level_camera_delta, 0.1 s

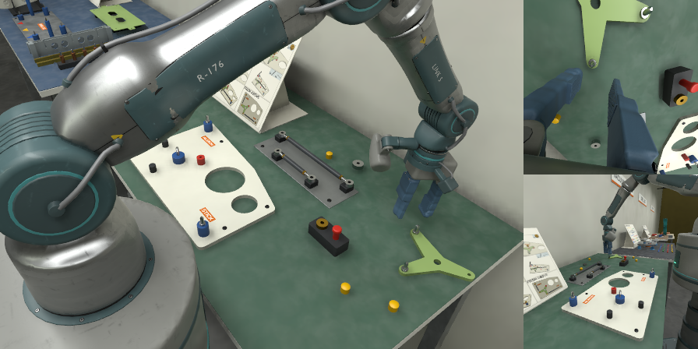R 301 629 640, -13 99 -1, -99 -13 -10, 45. Base. Camera 684, 0 64 77, 100 1 0

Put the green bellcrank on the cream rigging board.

R505500484500498500500 B500500500
